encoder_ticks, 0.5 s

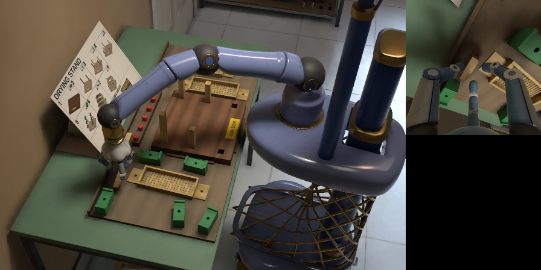R joints -25 68 33 51 -34 68 -139, 553 387 64, 0 0 -100, -98 -19 0, 38, tips 0 -27 147, 23 13 147, -23 14 147. Torso joints 531. Base. Camera -87 1312 1420, 24 -63 -74, -93 -36 0
1766,2825,2429,2630,1663,2825,472,38,0,-27,147,23,13,147,-23,14,147,531,0,0,2048

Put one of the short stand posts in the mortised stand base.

1761,2861,2419,2625,1655,2793,474,16,0,-14,147,12,7,147,-13,7,147,531,0,0,2048
